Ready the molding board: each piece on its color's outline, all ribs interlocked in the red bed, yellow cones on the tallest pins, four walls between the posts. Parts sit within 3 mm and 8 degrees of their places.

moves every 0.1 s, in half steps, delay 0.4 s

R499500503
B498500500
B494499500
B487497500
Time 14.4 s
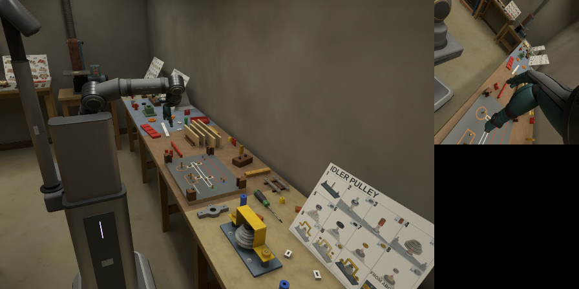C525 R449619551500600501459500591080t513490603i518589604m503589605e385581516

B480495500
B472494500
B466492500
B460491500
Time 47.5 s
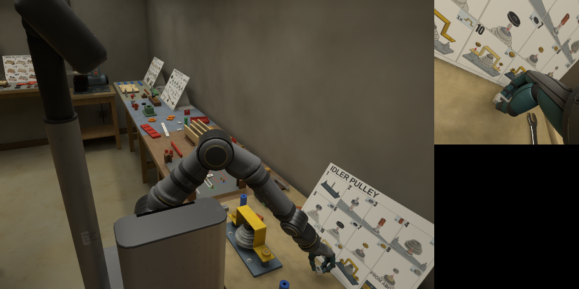C525 R583684410500600500600500500013t512524604i517549606m503550605e501584411

R442422578498464501500
R433442594499456503500
R427456603499454503500
R423466611501452502500
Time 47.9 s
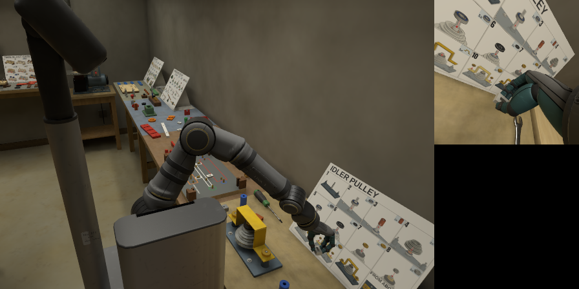C525 R580666414501600500600499504012t512524604i517549605m503550605e490578417

R420470613500452500500
R419476616500452500500
R419482616500454500500
R418490617500454500500
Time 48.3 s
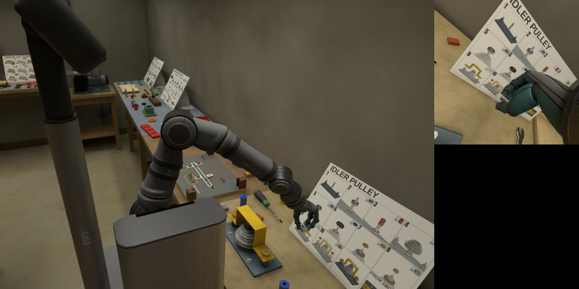C525 R570656428500600500597500526012t512524604i517549605m503550605e478572414

R417496615501452502500
R414502615501452502500
R414506615501452502500
R414508615500454500500
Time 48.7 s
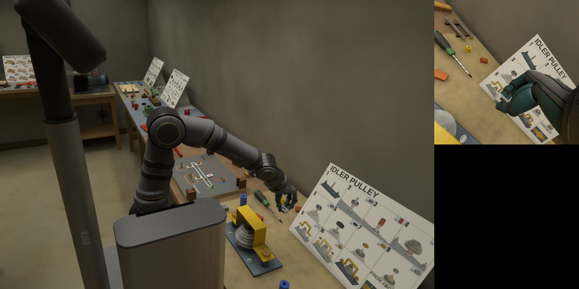C525 R558653445501600500587500549012t512524604i517549605m503550605e470570411

R415508614500454500500
R417508615500454500500
R418508614500452500500
R418510614501452502500
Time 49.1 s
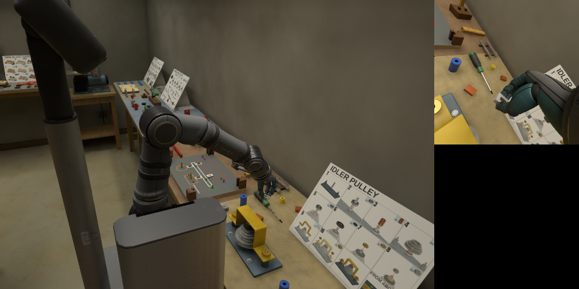C525 R545653463500600500572500570012t512524604i517549605m503550605e467570410

R418510614501452502500
R418510614501454502500
R417512615500454500500
R417512615500454500500
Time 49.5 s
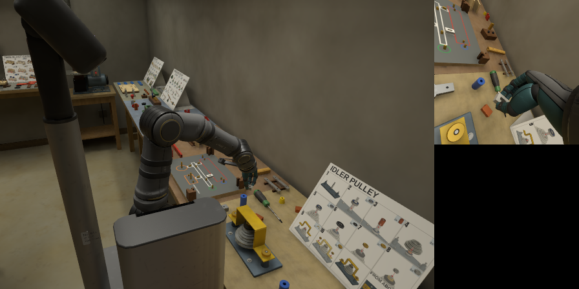C525 R534654478501600500555500584012t512524604i517549605m503550605e467570413

R417512615500454500500
R417510615501452502500
R417510615501452502500
R415510616501452502500
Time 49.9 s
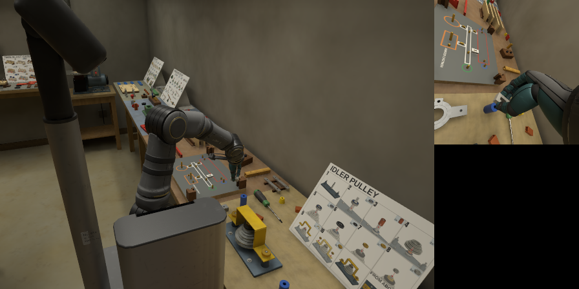C525 R521656496500600500532500595012t512524604i517549605m503550605e469571420

R415510616503454501500
R415512614503454501500
R418516610503454501500
R426524597500456500500t504522492i500483493m500495498
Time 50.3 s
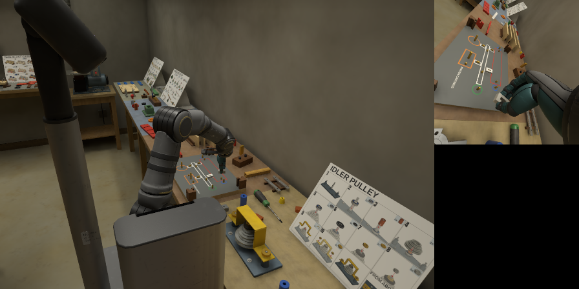C525 R507658516500600499504501600012t512524604i517549605m503550605e472575430

R437532585500460500500
R447542568500470500500
R457550554503480501500
R463558542
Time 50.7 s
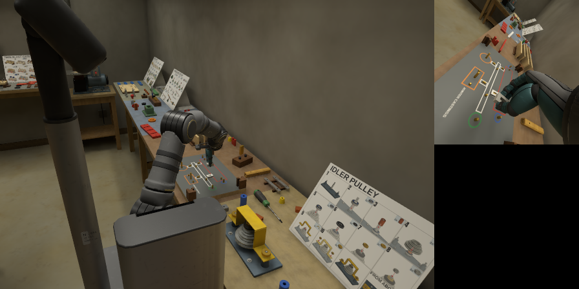C525 R494660534500600500479500598012t512524604i517549605m503550605e474582441

R471562532
R476568526
R481568518t506522492m500493497
R485560513
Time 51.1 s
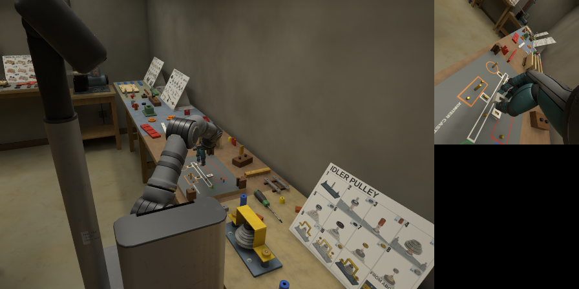C525 R485667544500600499463501593012t512524604i523546605m503551605e475591451

R490546510
R493528505i493484492
R497514502
R498504501
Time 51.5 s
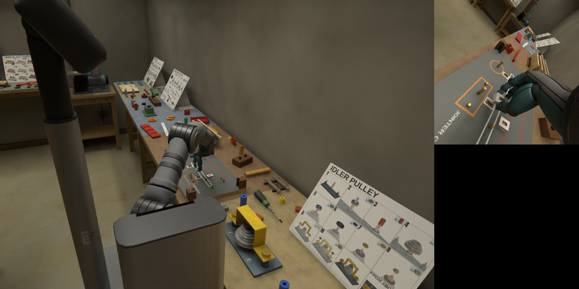C525 R482677548500600500462500593012t512524604i523546605m503551605e476597456

hold
hold
R500500500500502500500t505520493m501495498
R502502499502506499500t505517495i495486494m501496499
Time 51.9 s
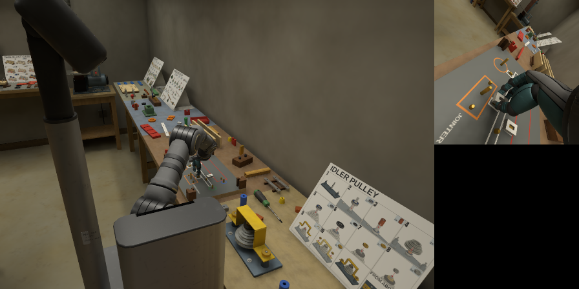C525 R481682549500600500462500593012t513524604i522547605m503550605e476600458

R502502499502508499500t505514496i495488495m501497499
R503502501502510499500t505513497i495490496m500498500
R503502501502510499500t504511497i497491496m500501500
R503502501502510499500t502511498i498491497
R502502499503512498500t501510497i500492497m500499499
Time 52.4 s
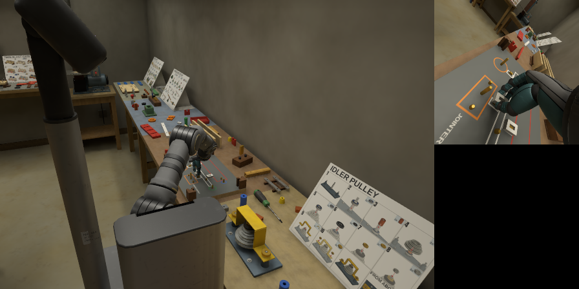C525 R481682549500600500463500593012t514524604i522547605m503550605e476600458

R500502500503512498500m500499499
R500504500503510498500t500509497
R501504502502510499500t500508498
R501502502502510499500
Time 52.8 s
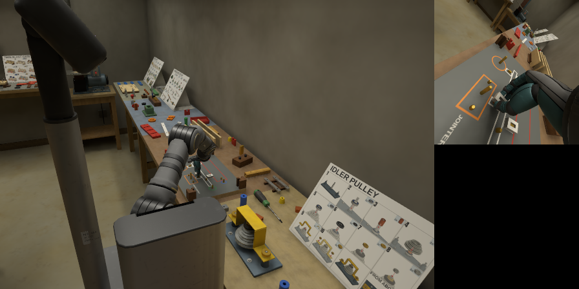C525 R481683549500600501467499595013t516523605i518549606m504549605e476599458

R501502502502510499500i499493497
hold
Ri499493498
Rt500508498
